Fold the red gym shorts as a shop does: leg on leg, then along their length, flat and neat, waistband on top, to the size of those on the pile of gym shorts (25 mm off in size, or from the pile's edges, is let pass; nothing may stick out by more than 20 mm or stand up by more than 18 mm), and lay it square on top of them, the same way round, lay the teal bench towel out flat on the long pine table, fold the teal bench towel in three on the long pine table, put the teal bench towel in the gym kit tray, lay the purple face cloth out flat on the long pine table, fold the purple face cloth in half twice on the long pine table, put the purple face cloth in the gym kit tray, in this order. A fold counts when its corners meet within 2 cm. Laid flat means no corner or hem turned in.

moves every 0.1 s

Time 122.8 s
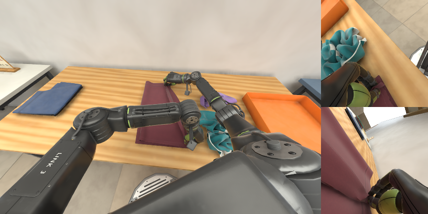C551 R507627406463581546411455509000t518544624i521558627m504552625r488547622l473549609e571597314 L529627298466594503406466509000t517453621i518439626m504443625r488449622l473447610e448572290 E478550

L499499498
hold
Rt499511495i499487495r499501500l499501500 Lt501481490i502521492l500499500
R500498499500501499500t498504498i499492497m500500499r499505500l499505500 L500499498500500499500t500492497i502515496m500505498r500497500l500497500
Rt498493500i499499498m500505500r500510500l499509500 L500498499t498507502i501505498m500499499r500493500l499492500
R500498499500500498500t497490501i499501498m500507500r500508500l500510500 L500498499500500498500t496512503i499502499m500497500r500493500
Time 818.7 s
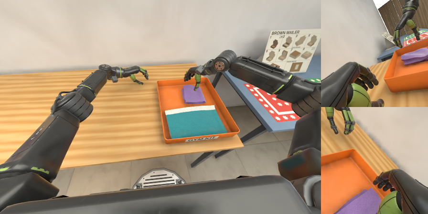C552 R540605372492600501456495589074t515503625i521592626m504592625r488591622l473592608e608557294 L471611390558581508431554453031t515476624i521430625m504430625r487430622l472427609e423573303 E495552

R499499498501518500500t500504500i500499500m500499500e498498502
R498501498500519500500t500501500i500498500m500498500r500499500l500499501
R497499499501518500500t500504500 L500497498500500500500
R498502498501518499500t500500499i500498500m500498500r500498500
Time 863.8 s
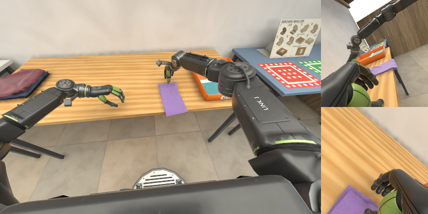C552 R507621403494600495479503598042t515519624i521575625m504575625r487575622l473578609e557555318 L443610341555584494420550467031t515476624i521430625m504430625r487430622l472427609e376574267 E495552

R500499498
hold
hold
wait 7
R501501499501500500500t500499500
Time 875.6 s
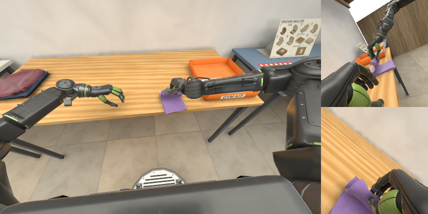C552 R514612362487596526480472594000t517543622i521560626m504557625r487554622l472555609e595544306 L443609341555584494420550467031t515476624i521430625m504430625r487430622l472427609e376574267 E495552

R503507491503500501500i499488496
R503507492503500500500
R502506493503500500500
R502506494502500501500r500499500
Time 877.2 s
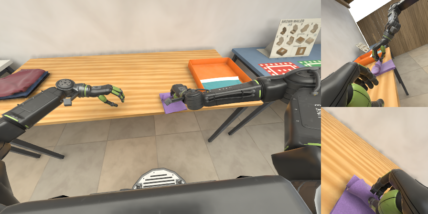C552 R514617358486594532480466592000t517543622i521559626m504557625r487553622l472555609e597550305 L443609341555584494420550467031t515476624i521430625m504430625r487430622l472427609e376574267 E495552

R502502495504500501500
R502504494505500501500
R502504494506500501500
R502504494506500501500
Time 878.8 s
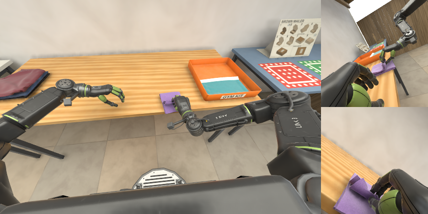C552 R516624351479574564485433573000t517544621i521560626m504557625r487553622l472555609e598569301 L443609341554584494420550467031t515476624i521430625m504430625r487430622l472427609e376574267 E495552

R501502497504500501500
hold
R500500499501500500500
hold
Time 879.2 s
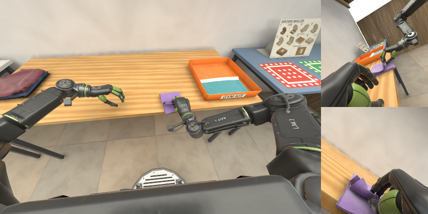C552 R516625351479572566485431570000t517544621i521560626m504557625r487553622l472555609e598571301 L443609341554584494420550467031t515476624i521430625m504430625r487430622l472427609e376574267 E495552

hold
R501499498
R502499497
R502500496
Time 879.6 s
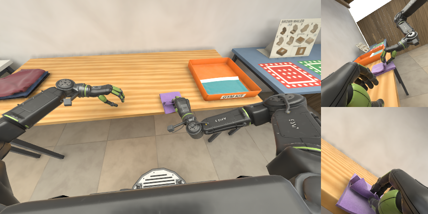C552 R516625350479572566485430570000t517544621i521560626m504557625r487553622l472555609e598571301 L443609341555584494420550467031t515476624i521430625m504430625r487430622l472427609e376574267 E495552

R501500495
R501500495
R502499495
R502499495
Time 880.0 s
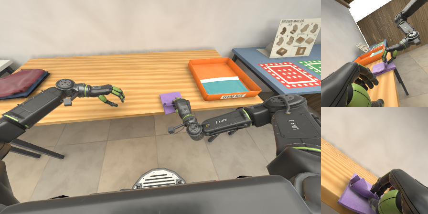C552 R516625349479572566485431570000t517544621i521560626m504557625r487553622l472555609e599572300 L443609341555584494420550467031t515476624i521430625m504430625r487430622l472427609e376574267 E495552

R501499495
R501500495
R501500496
Re499497502
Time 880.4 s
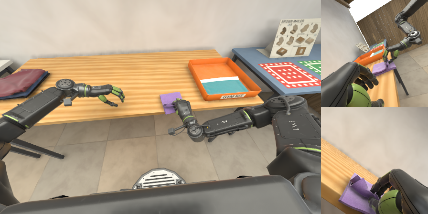C552 R517626347479572566485431570000t517544621i521560626m504558625r487553622l472555609e599572300 L443609341554584494420550467031t515476624i521430625m504430625r487430622l472427609e376574267 E495552

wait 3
Rt500511496
hold
R500498500t500508497i499489496
Rt499505499i499491497m500497499
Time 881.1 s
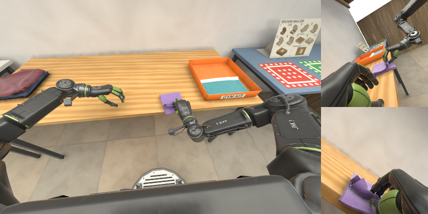C552 R517626347479572566485431570000t517544621i521560626m504558625r487553622l472555609e599571300 L443609341555584494420550467031t515476624i521430625m504430625r487430622l472427609e376574267 E495552

R500498500t499504499
R501498500t499501500i500493498m500498499r500502500l500501500
R501498501t499493502i500499499m500502500r500507500l500507500
R500497501t498489502i500502499m500505500r500507499
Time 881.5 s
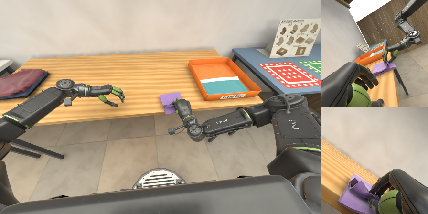C552 R517625348479572566485431570003t516541623i521559626m504558625r487555622l472557609e599571300 L443609341555584494420550467031t515476624i521430625m504430625r487430622l472427609e376574267 E495552

R500497501t499488502i500504500m500506501r500508499l499509500
R500497501t499488501i500507500m500507500r500508500l500508500
R500497501499500500500r500507500
R500497500t500490500i500506500m500506500r500507500l501507500
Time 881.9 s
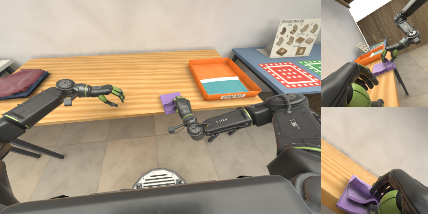C552 R516624349479572566485431571021t515529624i521565625m504565625r487565621l472567609e599570301 L443609341555584494420550467031t515476624i521430625m504430625r487430622l472427609e376574267 E495552

R500496500499500500500t500491500r500505500
R501496500t500489500i500505500m500505500r500506500l500506500
R501497499499500500500t500489500i500505500m500505500r500505500l500505500
R500497498t500490500i500505500r500504500l500504500
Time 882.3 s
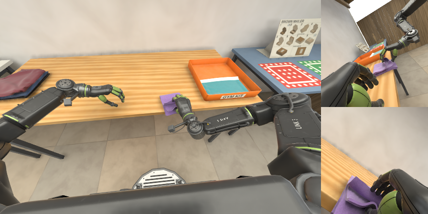C552 R516623349479573565485432572035t515521624i521571625m504571625r487572621l472574609e599569301 L443609341555584494420550467031t515476624i521430625m504430625r487430622l472427609e376574267 E495552

R500497498t500490500i500505500m500505500r500504500l500504500
R501498498499500500500r500503500l500503500
R501498498t501492500i500503500m500504500r500504500l500504500
R501498498m500502500
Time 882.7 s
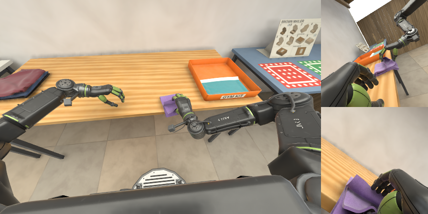C552 R516622348479574564485433572047t515514624i521576625m504576625r487576621l472578609e600569300 L443609341555584494420550467031t515476624i521430625m504430625r487430622l472427609e376574267 E495552

R501498498t500495500
R501499498t500497500
Rt500500501i500499500r500497500l500496500
Rt500508501i500497500m500498500r500494500l500494500
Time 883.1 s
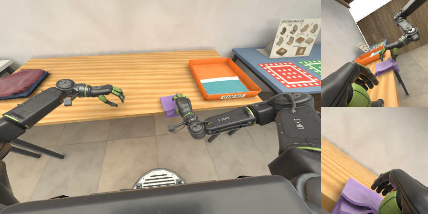C552 R516622348479574564485433573051t515511624i521577625m504577625r487577621l472579609e600569300 L443609341554584494420550467031t515476624i521430625m504430625r487430622l472427609e376574267 E495552

Rt500505501i500501500m501500500r500501500l500501500
Rt500506500i500498500m500499500r500496500l500496500
Rt499501500i500502500m500501500r500504500l500504500
hold
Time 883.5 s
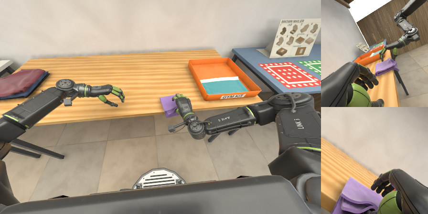C552 R516622348479574564485433573045t515516625i521576625m504577625r487575621l472577609e600569300 L443609341554584494420550467031t515476624i521430625m504430625r487430622l472427609e376574267 E495552

Rt499500500
hold
hold
R501499499497499499500t500501499
R501499499495499499500t500502499i500499500m500499500r500499500l500499500
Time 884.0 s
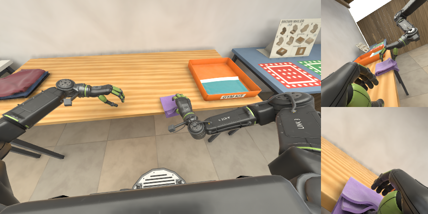C552 R517622348479575563484434574045t515517625i521577625m504577625r487578621l472580609e600568300 L443609341555584494420550467031t515476624i521430625m504430625r487430622l472427609e376574267 E495552

R501499500494499499500
R501500500493499498500r500496500l500496500
R501500499492499498500t500505500i500497500m500499500r500494500l500494500e499487503
R501499499491500498500t500500501i500499500r500496500l500497500
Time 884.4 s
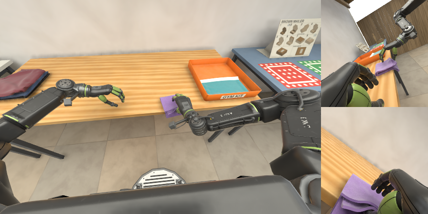C552 R517623348480582554482443580042t515519624i521576625m504576625r487574621l472576609e601564300 L443609341554584494420550467031t515476624i521430625m504430625r487430622l472427609e376574267 E495552

R500499499491499498500t500504500i500497500m500498500r500496500l500496500
R500500499491499498500t500499500i500499500m500499500r500501500l500501500
R501500500490499498500m500499500r500503500l500502500
R501500500489499498500r500503500
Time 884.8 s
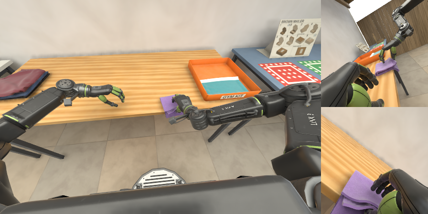C552 R517624347483589542479455587039t515520624i521573625m504575625r487573621l472575609e601559301 L443609341554584494420550467031t515476624i521430625m504430625r487430622l472427609e376574267 E495552

R501500500490499498500
R500500499490500498500i500501500r500501500l500501500
R500500499490500498500
R500500499491500498500t500499500l500501500
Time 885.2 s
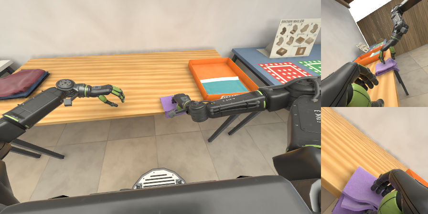C552 R517625347486595527477470592040t515520624i521574625m504574625r487575621l472576609e601555302 L443609341554584494420550467031t515476624i521430625m504430625r487430622l472427609e376574267 E495552

R500501500491500498500e495487505
R500501500490500498500i500501500m500501500r500501500l500501500
R500500500490500498500
R500501499491500498500t500499500l500501500
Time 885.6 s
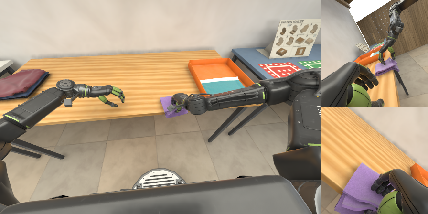C552 R517626346489598514476484596041t515519624i521575625m504575625r487576621l472577609e598550304 L443610341555584494420550467031t515476624i521430625m504430625r487430622l472427609e376575267 E495552

R500500499491500498500
R501500499492500498500t500497500i500503500m500503500r500503500l500503500
R501500498495500499500i500503500m500503500
R501500497498500499500t500495500i500506500m500505500r500505500l500505500
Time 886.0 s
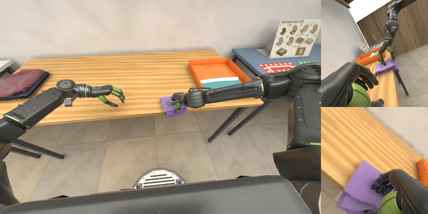C552 R517627346492600503476495597046t515517624i521577625m504578625r487578621l472580609e597547305 L443610341555584494420550467031t515476624i521430625m504430625r487430622l472427609e376575267 E495552

R501500497m500505500
R501500497499500500500t500496501i499506500m500506500r501505500l501504500
R501500497t500497500i499505500m500505500r501504500
R501500497t500497500i499506499m500506500r501505500l500503500
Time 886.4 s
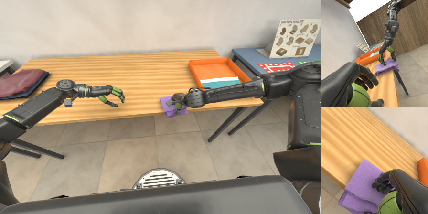C552 R517627345492600502476496597056t515512625i521583625m504583625r488583621l473584609e597547305 L443610341554584494420550467031t515476624i521430625m504430625r487430622l472427609e376575267 E495552

R501500497499500500500i500504500r500504500l500502500
R501500497
hold
R501500499m500500501
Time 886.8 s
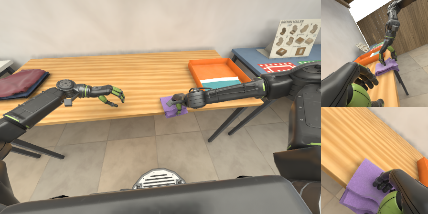C552 R518627344492600501476497597061t515510624i521587625m504586625r488587621l472587609e597546305 L443610341555584494420550467031t515476624i521430625m504430625r487430622l472427609e376575267 E495552

Ri500499500r500500501
Rm500499501
Ri501498500m500498500r500499501
Rm500498500
Ri501498500m500498500r499499500
Ri500498500m500498500r499499499
Ri500498500m500498500r499499499
Ri500498500m500498500r500499499
Ri500498500r500499500
Rm500498500r500499500l500497500
R500499499498500499500l500499500e497492502
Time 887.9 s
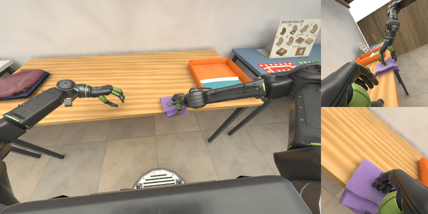C552 R518627344492600501476497597059t515510624i521584625m504584625r487584621l473586609e597546304 L443610341555584494420550467031t515476624i521430625m504430625r487430622l472427609e376574267 E495552

R500498500496500499500t500502500m500499500r500494500l500494500
R500497501494500499500t500507500i500497500m500498500
R500497501494500499500t501511500i500494500m500497500
R500497502494500498500t501513499i500493500m500496500r500497500
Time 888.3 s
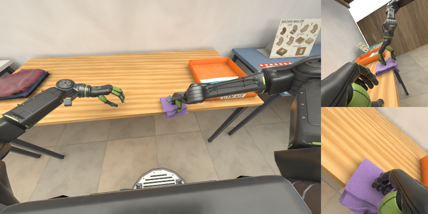C552 R518625344494600494476504597051t515516624i521581625m504582625r487579621l473580610e595542305 L443609341555584494420550467031t515476624i521430625m504430625r487430622l472427609e376574267 E495552

R500497502494500498500i500493500m500496500r500496500l500497500
R500498502493500499500m500496500r500495500l500495500
R499498502494500499500t500501500i500496500m500496500r500495500
R499499502496500499500t499498501i500499500m500498500r500499500l500499500
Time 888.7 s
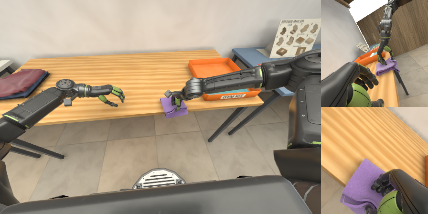C552 R518625345497599485476514596037t516524623i521575625m504577625r487574621l473576609e592540307 L443609341554584494420550467031t515476624i521430625m504430625r487430622l472427609e376574267 E495552

R500499501t499495501m500499500r500501500l500502500
R500499501t499494501i500501500r500502500l500503500
R500499502t500498500i500499500m500498500r500500501l500500499
R500500502501500501500m500497500l500499500
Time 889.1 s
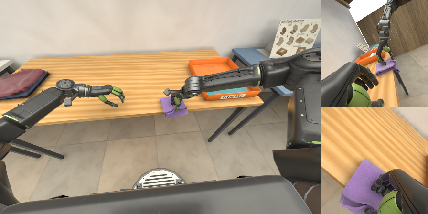C552 R517625346497599484476515596041t515519624i521574625m504575625r487575621l472577609e591539307 L443609341555584494420550467031t515476624i521430625m504430625r487430622l472427609e376574267 E495552

R500501501503500501500m500500501r500495500l500495500
R501501500504500501500t500509499i500497500m500499500l500495500
R501501500505500501500t501515497i500493499m500498499r500496500
R501501500505500501500t501521495i500490498m500496499l500497500
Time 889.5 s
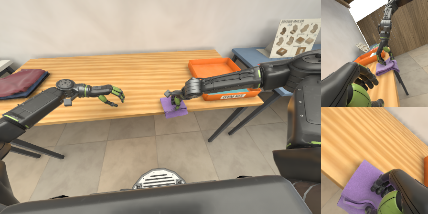C552 R517625347496599489476510597030t515527623i521570625m504572625r487570622l472572609e592541307 L443609341555584494420550467031t515476624i521430625m504430625r487430622l472427609e376574267 E495552

R501501500505500501500t501517496i499490498m500495499r500497500l500497500
R501501500t501510498r500496500l500496500
R500501500502500501500t500505499i500495499m500496500r500496500l500496500
R500500501t500502500m500496500r500496500l500496500
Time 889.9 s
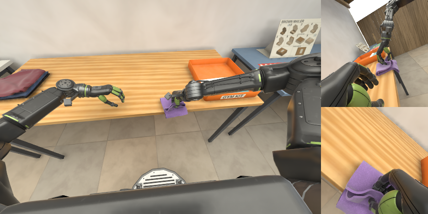C552 R517626348494600494476504597009t516541620i520562623m504568624r487566622l472568609e593543306 L443609341555584494420550467031t515476624i521430625m504430625r487430622l472427609e376574267 E495552

R500500501r500496500l500496500
R500500501501500500500i500497500m500497500r500496500
R500500501l500498500e496498502
Rl500498500
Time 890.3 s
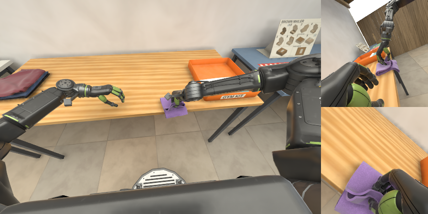C552 R517626348494600495476503597007t516541621i521560624m504564624r487562622l472564609e593542307 L443610341554584494420550467031t515476624i521430625m504430625r487430622l472427609e376574267 E495552

R500499501t500502500m500499500r500498500
Rt500500501i500498500l500498500
Rt500499501i500499500r500498500
Rt500498501m500500501
Rt499497501i500501500r500498500l500499500
Rt499496501i500501501
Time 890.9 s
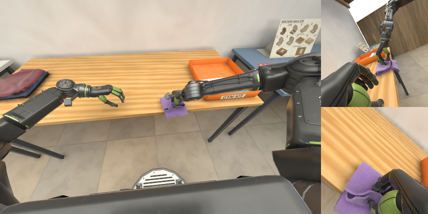C552 R516626349494600495476503597010t516537623i521560624m504563625r487559622l472561609e592542307 L443610341555584494420550467031t515476624i521430625m504430625r487430622l472427609e376574267 E495552

R501500499t499496501i500502501l500499500
hold
R501501499t500498501
Rt500498501
hold
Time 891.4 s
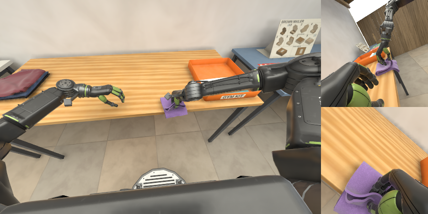C552 R517626349494600495475503597013t515534624i521560625m504563625r487559622l472561609e593542307 L443610341555584494420550467031t515476624i521430625m504430625r487430622l472427609e376574267 E495552

Rr500499499l500499500
R500500500
R500500501
R500500503r500499500
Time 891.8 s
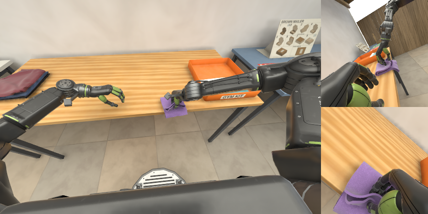C552 R516626350494600495476503597014t515533624i521560625m504563625r487558621l472560609e592542307 L443610341555584494420550467031t515476624i521430625m504430625r487430622l472427609e376574267 E495552

R500500504
R499500504
R499500504
R500500504
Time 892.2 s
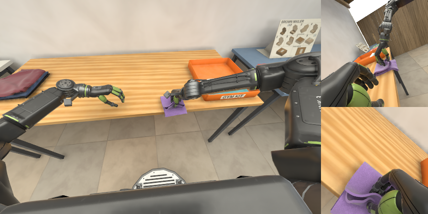C552 R516626352494600495476503597014t515533624i521560625m504562624r487557621l472560609e591542308 L443610341555584494420550467031t515476624i521430625m504430625r487430622l472427609e376574267 E495552

R500500504
R500500504
R500500503
R500500502
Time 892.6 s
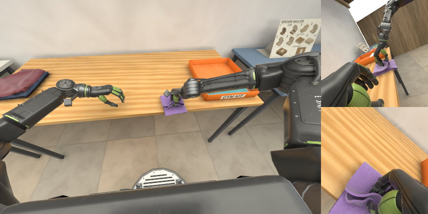C552 R516626353494600495476503597014t515533624i521560625m504562624r487557621l472560609e591542308 L443610341555584494420550467031t515476624i521430625m504430625r487430622l472427609e376574267 E495552

hold
hold
R501500499503500501500
R501500499505500501500t500501500i500500501m500498501r500503500l500503500
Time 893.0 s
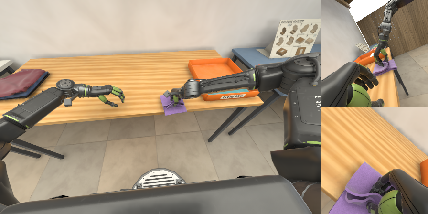C552 R516626353493600498476501597014t515533624i521560625m504562624r487558621l472560609e591543308 L443610341555584494420550467031t515476624i521430625m504430625r487430622l472427609e376574267 E495552

R501500499504500501500t500505499i500499500m500500501r500501500l501500500
R501500500503500501500t501511497i500496499m500499500r500500501
Rt501518494i500492497m500497498r500498500l500497500
R500500499502500500500t502518493i500492497m500496498r500498500
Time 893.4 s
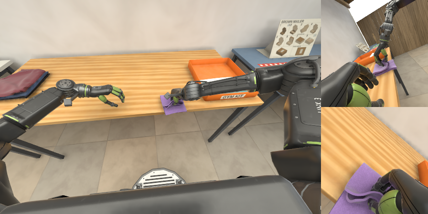C552 R515626354492600502476497597004t516540623i521558624m504560624r488557622l473559609e592544307 L443610341555584494420550467031t515476624i521430625m504430625r487430622l472427609e376574267 E495552

R500500499502500500500
R500500500502500501500
R501500500502500501500
R501500500502500501500
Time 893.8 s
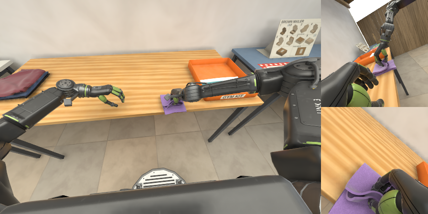C552 R515626354492600505475494597003t516541622i521558624m504559624r488556621l472558609e593546307 L443610341555584494420550467031t515476624i521430625m504430625r487430622l472427609e376574267 E495552

Ri499492498
hold
Rt501514495
Ri500491497m500497500r500499500l500499500
hold
Rt501515494
Ri499490497m500496499r500499500l500499500
hold
R500499499
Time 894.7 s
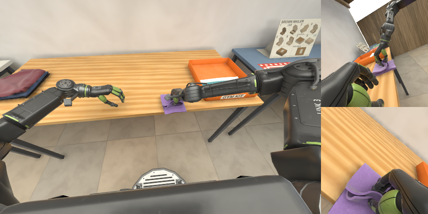C552 R515626354491599505476493597003t516540623i521558625m504558624r488555621l472557609e593546307 L443610341555584494420550467031t515476624i521430625m504430625r487430622l472427609e376574267 E495552

R501498499502500500500t501516494r500499500l500499500
R501496498504500501500
R501495498505500501500r500499500
R501494498505500501500t501517493i499489496m500496498r500499500
